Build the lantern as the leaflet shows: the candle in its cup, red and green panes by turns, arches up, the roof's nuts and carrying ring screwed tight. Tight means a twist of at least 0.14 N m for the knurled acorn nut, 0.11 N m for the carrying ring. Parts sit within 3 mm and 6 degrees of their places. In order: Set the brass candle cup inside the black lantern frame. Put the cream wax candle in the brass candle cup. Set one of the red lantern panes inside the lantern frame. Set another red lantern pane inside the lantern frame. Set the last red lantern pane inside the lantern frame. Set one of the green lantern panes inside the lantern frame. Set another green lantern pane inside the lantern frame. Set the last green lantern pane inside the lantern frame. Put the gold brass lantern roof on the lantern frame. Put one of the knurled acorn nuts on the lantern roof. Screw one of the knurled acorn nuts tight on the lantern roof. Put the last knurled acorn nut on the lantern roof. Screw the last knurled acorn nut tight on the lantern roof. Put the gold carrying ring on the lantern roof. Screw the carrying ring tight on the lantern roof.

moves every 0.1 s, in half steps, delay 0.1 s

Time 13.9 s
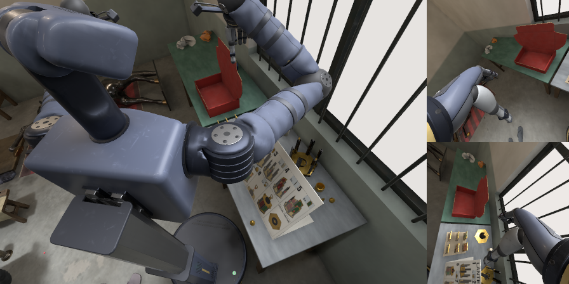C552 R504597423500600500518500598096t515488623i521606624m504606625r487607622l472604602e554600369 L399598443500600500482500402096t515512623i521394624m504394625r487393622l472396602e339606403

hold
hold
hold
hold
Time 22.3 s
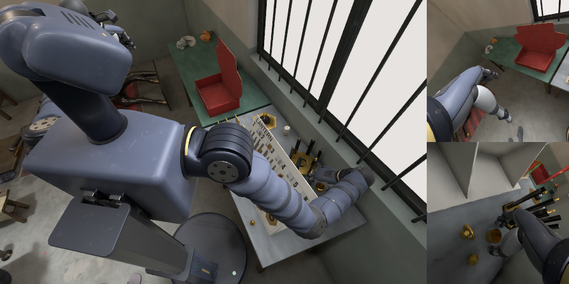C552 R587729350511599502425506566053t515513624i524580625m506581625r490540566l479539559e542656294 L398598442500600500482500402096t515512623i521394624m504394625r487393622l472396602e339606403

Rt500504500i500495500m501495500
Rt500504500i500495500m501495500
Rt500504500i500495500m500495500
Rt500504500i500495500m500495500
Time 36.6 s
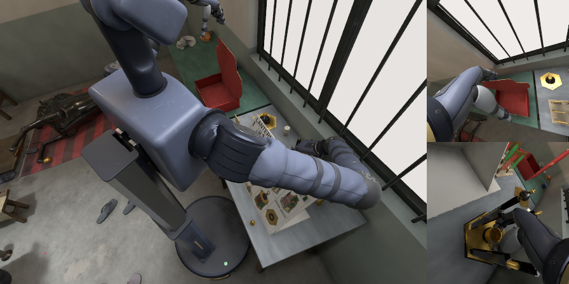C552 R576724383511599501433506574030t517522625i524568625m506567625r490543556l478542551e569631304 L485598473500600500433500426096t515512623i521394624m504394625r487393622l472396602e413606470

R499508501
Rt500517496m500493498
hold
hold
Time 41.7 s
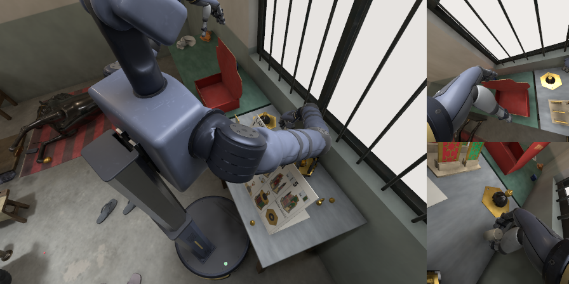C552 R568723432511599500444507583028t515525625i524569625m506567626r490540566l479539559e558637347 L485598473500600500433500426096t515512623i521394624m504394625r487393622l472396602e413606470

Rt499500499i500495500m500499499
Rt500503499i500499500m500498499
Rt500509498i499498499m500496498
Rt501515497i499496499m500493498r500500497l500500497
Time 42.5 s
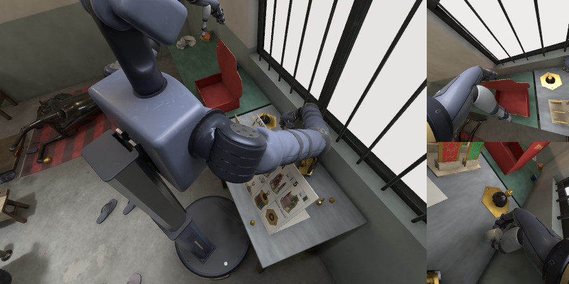C552 R568722432511599499444507583022t515528625i524565625m506564626r490540563l479539556e558637347 L485598473500600500433500426096t515512623i521394624m504394625r487393622l472396602e413606470

R500434500r500500497l500500498
R500416500500496500500r500500497l500500498e539456478
R501406493501494501500e541450470
R503402481500494500500r500501498l500501498e541450461
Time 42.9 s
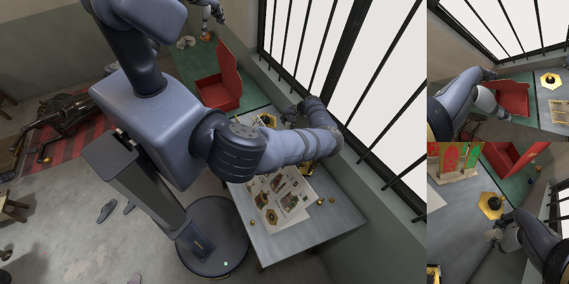C552 R568710432512599499443507582022t515528625i524565625m506564626r491540559l479540554e564631342 L485598473500600500433500426096t515512623i521394624m504394625r487393622l472396602e413606470

R505404467499494501500e539452454
R509408457499492501500e534454447
R511422440499492501500r499501499l500501499e531460436
R513436426499494501500e526464424
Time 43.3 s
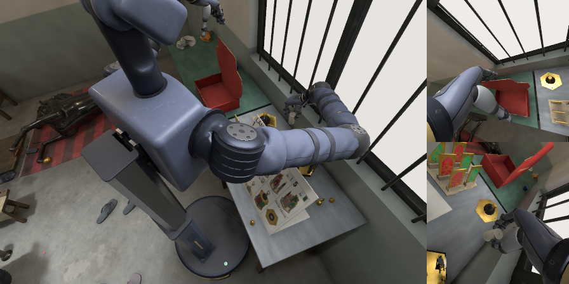C552 R569690425512599500439507579022t515528625i524565625m506564626r491541558l479541552e572620332 L485598473500600500433500426096t515512623i521394624m504394625r487393622l472396602e413606470

R516458411500494503500e520474413
R518476403501494501500r500501499
R518492397500494500500
R516496399499496501500
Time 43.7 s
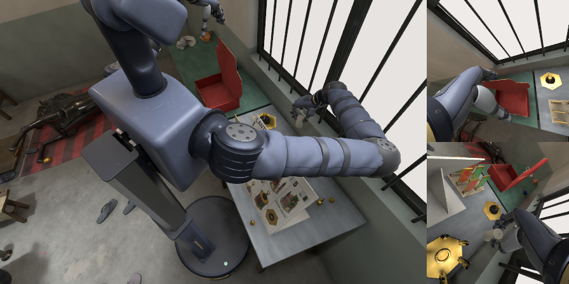C552 R572680410511599501436507576022t515528625i524565625m506564626r490541557l478542551e577614314 L485598473500600500433500426096t515512623i521394624m504394625r487393622l472396602e413606470

R515504406
R514510419499498501500
R511518443
R507522466
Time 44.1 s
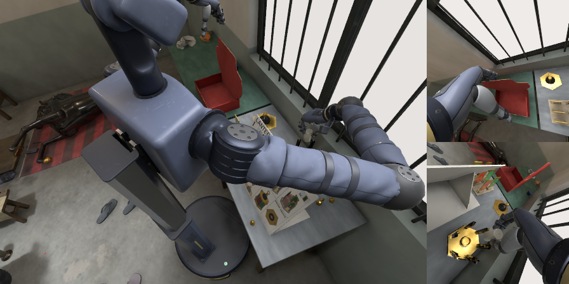C552 R576680388511599501434507575022t515528625i524565625m506564626r490542556l478542551e576612296 L485598473500600500433500426096t515512623i521394624m504394625r487393622l472396602e413606470

R502516486
hold
hold
hold
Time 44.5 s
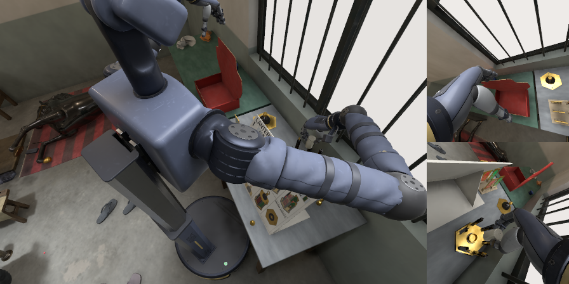C552 R577683383511599501433507574022t515528625i524565625m506564626r490542556l478542551e575612292 L485598473500600500433500426096t515512623i521394624m504394625r487393622l472396602e413606470

hold
R500520500500500497500
R501542499501500493500e499508504
R501564499e498516511
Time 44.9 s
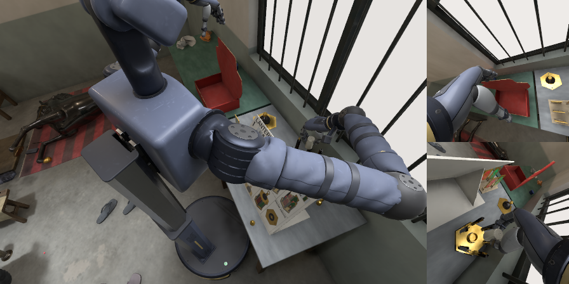C552 R577685383512599501433507574022t515528625i524565625m506564626r490542556l478542551e575613293 L485598473500600500433500426096t515512623i521394624m504394625r487393622l472396602e413606470

R501576499
R499582499
R496578499
R496564499
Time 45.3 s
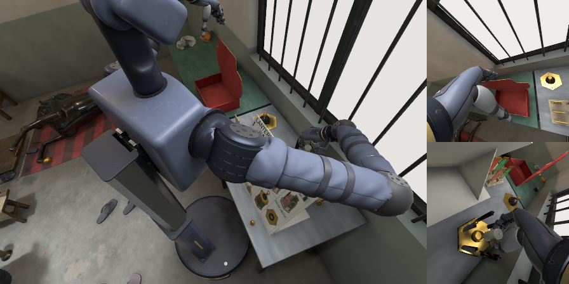C552 R577702383514599501434508574022t515528625i524565625m506564626r490542556l478542551e574618296 L485598473500600500433500426096t515512623i521394624m504394625r487393622l472396602e413606470

R499548499
R500524500
R500508500
hold
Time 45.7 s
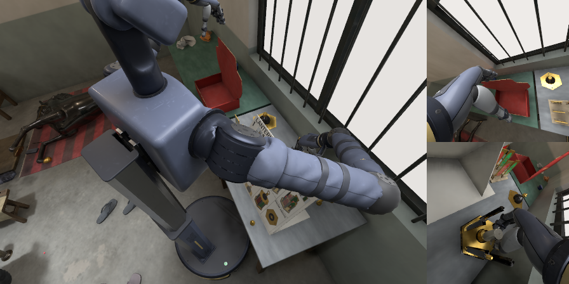C552 R576711383514599501434508574022t515528625i524565625m506564626r490542556l478542551e572623299 L485598473500600500433500426096t515512623i521394624m504394625r487393622l472396602e413606470

hold
hold
R500506500
R499512501500500503500
R499516501
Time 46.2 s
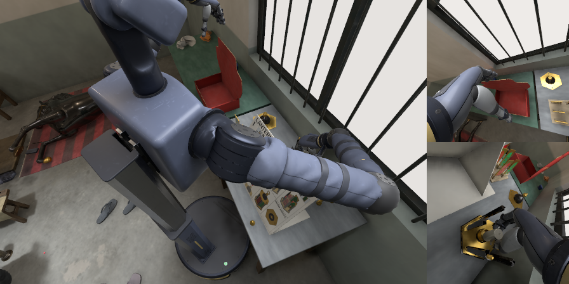C552 R576712383514599501434508574022t515528625i524565625m506564626r490542556l478542551e572624299 L485598473500600500433500426096t515512623i521394624m504394625r487393622l472396602e413606470

R500518500499502501500
R500518500
R500516500
R500516500
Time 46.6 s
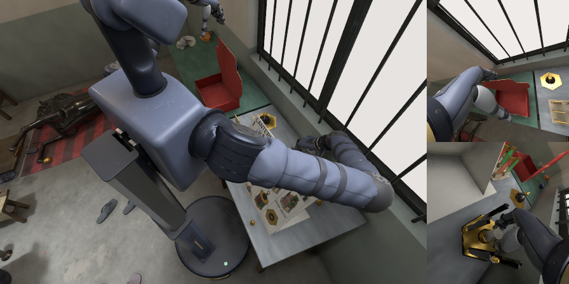C552 R576715383512599501434508575022t515528625i524565625m506564626r490542556l478542551e571626300 L485598473500600500433500426096t515512623i521394624m504394625r487393622l472396602e413606470

R500514500
R500508500
hold
hold
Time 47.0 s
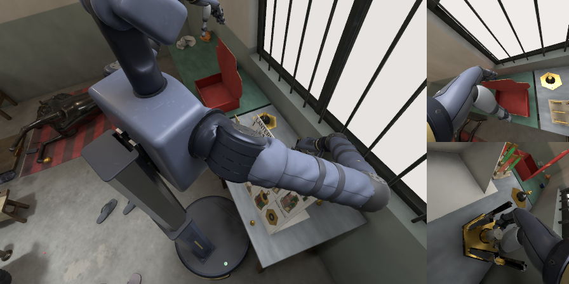C552 R576718383512599501434508575022t515528625i524565625m506564626r490542556l478542551e571628301 L485598473500600500433500426096t515512623i521394624m504394625r487393622l472396602e413606470

Rt500508498i499497499m500496498
Rt501500500i500499500m500499500
R500498500t500498500i500502500m500501500
Rt500498500i500503500m500503500
Rt500497500i500504500m500504500
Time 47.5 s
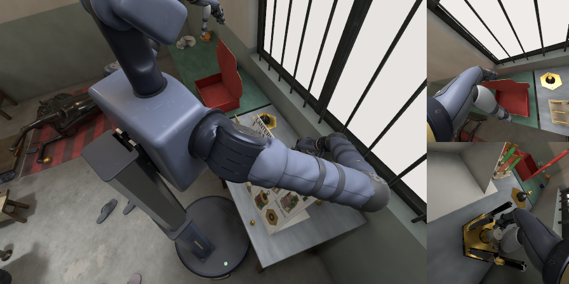C552 R576718383512599501434508575025t516526625i524566625m506565626r490542556l478542551e571628301 L485598473500600500433500426096t515512623i521394624m504394625r487393622l472396602e413606470

Rt500497500i500504500m500506500r500499502l500499501
Rr500497503l500499504
Rm500502500r500499506l500499503
R500498500m501500499r500500504l501499505
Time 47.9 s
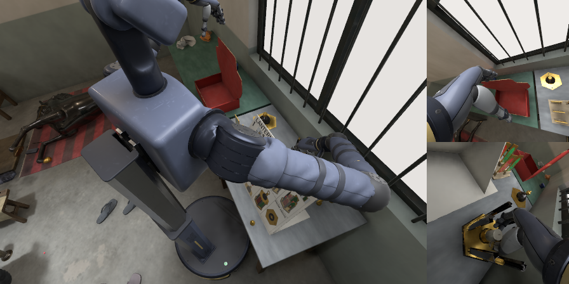C552 R576718383512599501434508575034t515522625i524571625m506571626r490540559l478541554e571628301 L485598473500600500433500426096t515512623i521394624m504394625r487393622l472396602e413606470

R500482500r500499503e508482497
R499460501t500501500r500500502l501499504e511474491
R501436501r500500502e512466481
R500420500r500500502e512462478
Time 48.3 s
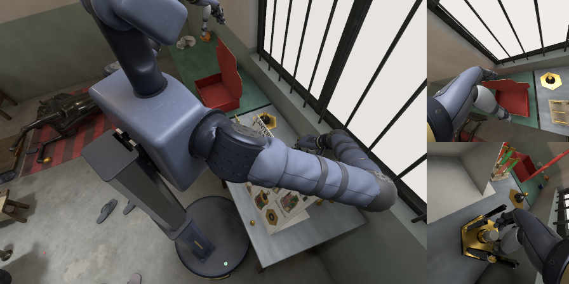C552 R576712383513599501434508575033t515523625i524571625m507571625r490540563l479539558e572625300 L485598473500600500433500426096t515512623i521394624m504394625r487393622l472396602e413606470

R501418499r500500502l500500501e510460477
R501428499t499496500i500504500m500504500
R497450503500498500500t499488500i500512500m500512500
R491472510500496500500t500487500i500513500m500513500
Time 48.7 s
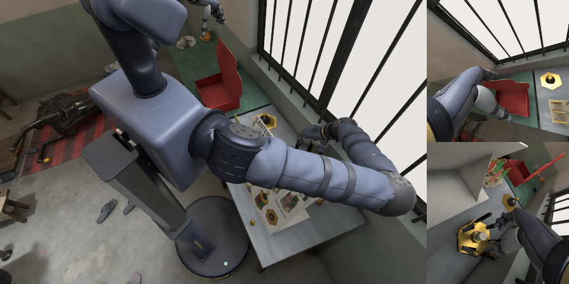C552 R577696383513599501434508575037t515521625i524573625m507573625r490540565l479539560e574617296 L485598473500600500433500426096t515512623i521394624m504394625r487393622l472396602e413606470

R477486528500492503500
R464492548500486503500
R455494573500480503500
R452494589499474504500
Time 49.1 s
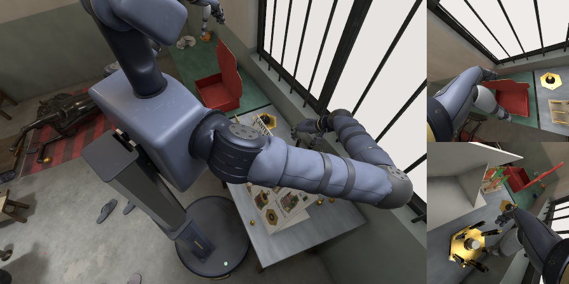C552 R572693389512599502430507571059t515510625i524584625m507584625r490540565l479539560e575617300 L485598473500600500433500426096t515512623i521394624m504394625r487393622l472396602e413606470

R448494596500470506500e497520605
R448494596500468506500e490516610
R447496595500468506500e481514613
R441500592500466506500
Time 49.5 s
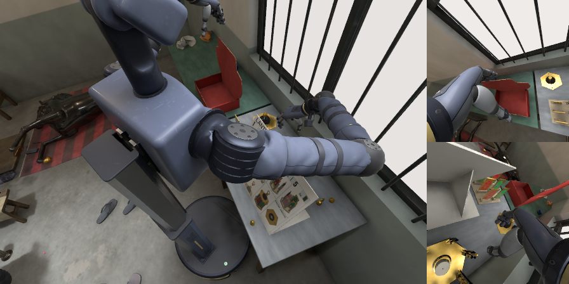C552 R560692411507600504414504552060t515510625i524584625m507585625r490540565l479539560e574621321 L485598473500600500433500426096t515512623i521394624m504394625r487393622l472396602e413606470

R435500587500464506500
R427498580500464506500
R418498569499464504500
R411498557499466504500e448502590
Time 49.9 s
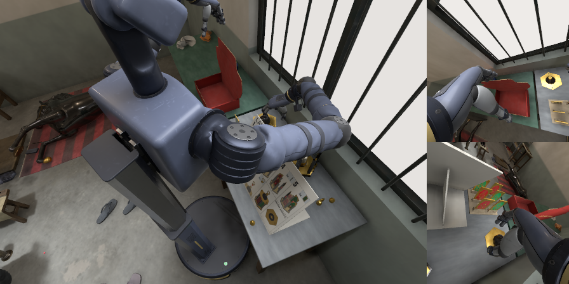C552 R545692429501600505404500527060t515510625i524584625m507585625r490540565l479539560e566625345 L485598473500600500433500426096t515512623i521394624m504394625r487393622l472396602e413606470

R404496543499466504500e450498576
R401496529499468504500e452500565
R396496514496470504500
R395498505497472503500
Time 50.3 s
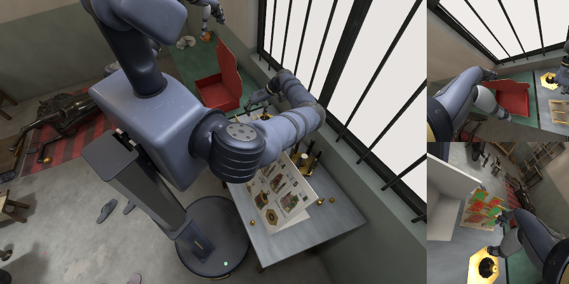C552 R524691437497600503400496503060t515510625i524584625m507585625r490540565l479539560e555625362 L485598473500600500433500426096t515512623i521394624m504394625r487393622l472396602e413606470

R395500494497474503500
R396500487497478503500
R396502484499482504500e471508523
R396504487499484504500
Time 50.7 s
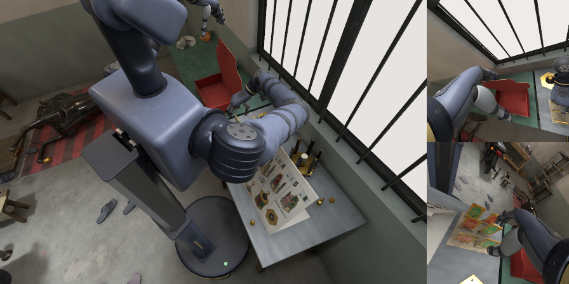C552 R501691436494600500401494485060t515510625i524584625m507585625r490540565l479539560e547627369 L485598473500600500433500426096t515512623i521394624m504394625r487393622l472396602e413606470

R400506491499490501500
R408510495500494500500
R433516499
R460520502
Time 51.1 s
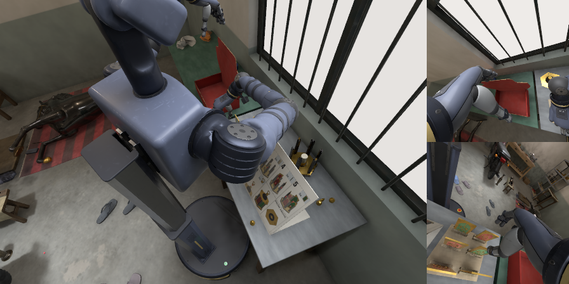C552 R481693434493600499403493478060t515510625i524584625m507585625r490540565l479539560e539630374 L485598473500600500433500426096t515512623i521394624m504394625r487393622l472396602e413606470

R483514501
hold
hold
hold
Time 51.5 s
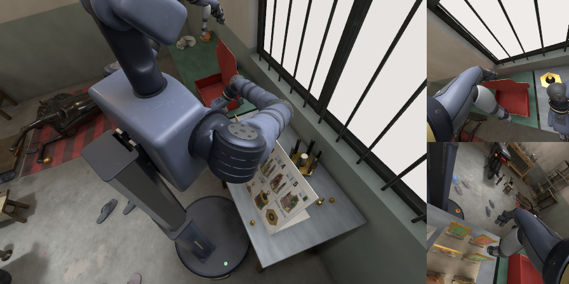C552 R478696434493600499403493478060t515510625i524584625m507585625r490540565l479539560e535631375 L485598473500600500433500426096t515512623i521394624m504394625r487393622l472396602e413606470

R500500500
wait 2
Rt500497500i499503501m499495499
R500500500t499491500i496510501m498479490
Rt499484500i494515500m499466472
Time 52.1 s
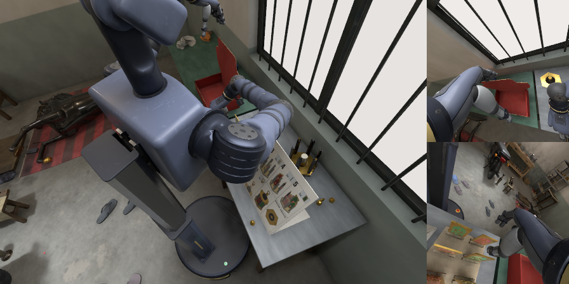C552 R478696434493600499403493478061t515509625i524585626m506584625r490540565l479539560e536631375 L485598473500600500433500426096t515512623i521394624m504394625r487393622l472396602e413606470

Rt500482498i494515498m500468457
Ri495510497m503482466
Ri497505498m501496481
Rm500499492
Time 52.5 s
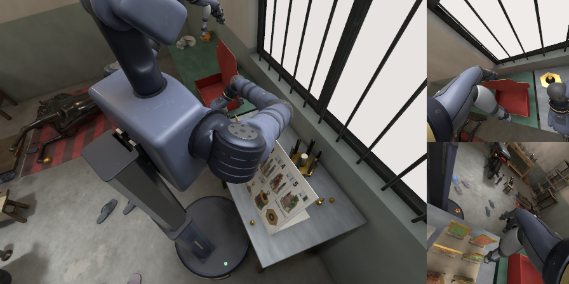C552 R478696434493600499403493478070t515489623i516604624m506545581r490540565l479539560e535632375 L485598473500600500433500426096t515512623i521394624m504394625r487393622l472396602e413606470

Rt500499500m500499495
hold
hold
hold
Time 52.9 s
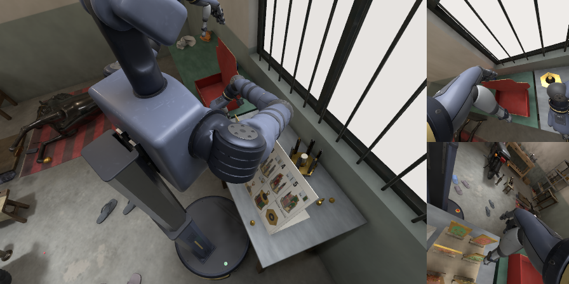C552 R478696434493600499403493478072t515488623i515605624m506544574r490540565l479539560e535632375 L485598473500600500433500426096t515512623i521394624m504394625r487393622l472396602e413606470

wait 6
R500506500t500506501i500487502
R500512500500502500500t500511501i500482502
R501516499t500512501i500484501
R503516500t500512500i500488500
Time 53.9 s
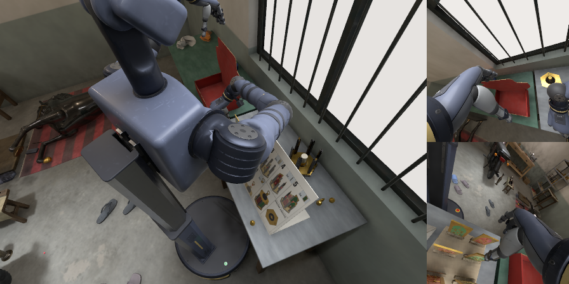C552 R478697434493600499403493479056t515496624i515591626m506544574r490540565l479539560e535632375 L485598473500600500433500426096t515512623i521394624m504394625r487393622l472396602e413606470

R501518499t500512500i500488500
R499522499499502501500t500512500i500488500
R499528499t500512500i500488500
R499530501500500500500t500504500i500495500
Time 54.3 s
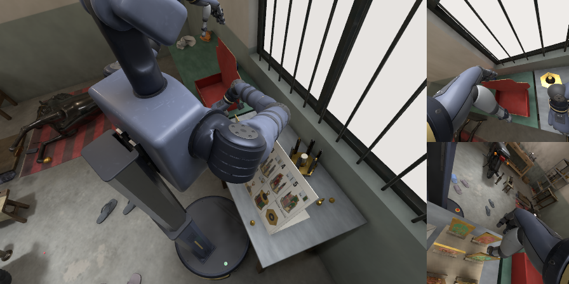C552 R478702434493600498402492480034t515511624i515576626m506544574r490540565l479539560e533634374 L485598473500600500433500426096t515512623i521394624m504394625r487393622l472396602e413606470

R500520500t500503500i500495500
Rt500503500i500495500
R501502499t500504500i500495500
Rt500505500i500494500
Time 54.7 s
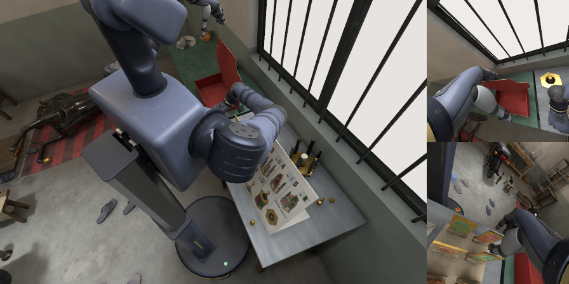C552 R478705434493600498402493479025t515516624i515569626m506543574r490540565l479539560e531636374 L485598473500600500433500426096t515512623i521394624m504394625r487393622l472396602e413606470

Rt500505500i500494500
Rt500505500i500494500
Rt500505500i500494500
Rt500505500i501494500
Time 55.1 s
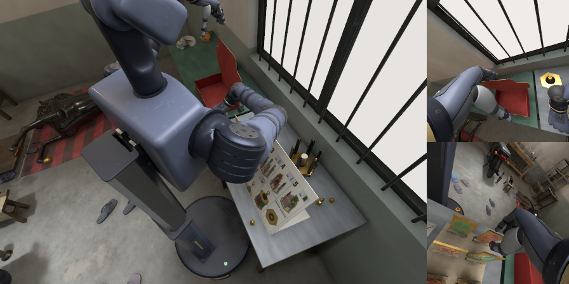C552 R478705434493600498402493479016t515522625i516562626m506544574r490540565l479539560e531636374 L485598473500600500433500426096t515512623i521394624m504394625r487393622l472396602e413606470

Rt500505500i501494500
Rt500505500i501494500
Rt500506500i501494500
Rt499506500i500495499
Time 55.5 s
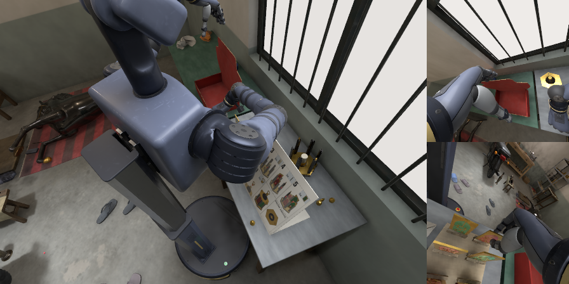C552 R478705434493600498402493479006t515528625i517555626m506544574r490540565l479539560e531636374 L485598473500600500433500426096t515512623i521394624m504394625r487393622l472396602e413606470

Rt500506500
Rt500506500
Rt500506500
R500494500
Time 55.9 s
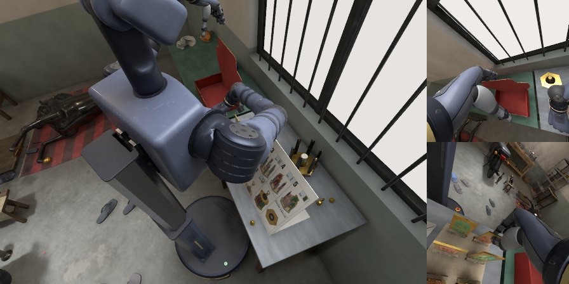C552 R478705434493600498402493479000t515535625i517551625m506544574r490540565l479539560e531636374 L485598473500600500433500426096t515512623i521394624m504394625r487393622l472396602e413606470

R500476500t500504499i501496499
R500452500t501507497i502491497m500500497r500501498l500500498e524476503
R500426500t501510496i502487495r500500497l501500497e534462504
R503404500m500500497r500500497
